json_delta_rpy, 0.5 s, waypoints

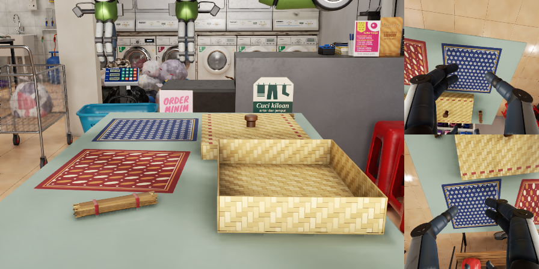R 579 12 998, 0 0 -100, -64 77 0, 49, tips 0 -34 146, 12 32 146, -12 32 146. L 736 144 998, 0 0 -100, 64 -77 0, 49, tips 0 34 145, 12 -32 146, -12 -32 146. Base. Camera -214 871 1088, 63 -73 -25, -76 -65 -1

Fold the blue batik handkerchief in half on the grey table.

{"right": {"position": {"x": 1.2, "y": 0.3, "z": -149.3}, "thumb": {"thumb_x": 0.0, "thumb_y": 0.3, "thumb_z": -0.5}, "index": {"index_x": 0.0, "index_y": 0.3, "index_z": 0.1}, "middle": {"middle_x": 0.0, "middle_y": 0.3, "middle_z": 0.1}}, "left": {"position": {"x": 0.8, "y": 1.1, "z": -148.7}, "grip": 0.39, "thumb": {"thumb_x": 0.0, "thumb_y": -0.3, "thumb_z": -0.3}, "index": {"index_x": 0.0, "index_y": -1.0, "index_z": 0.1}, "middle": {"middle_x": 0.0, "middle_y": -1.0, "middle_z": 0.1}}}
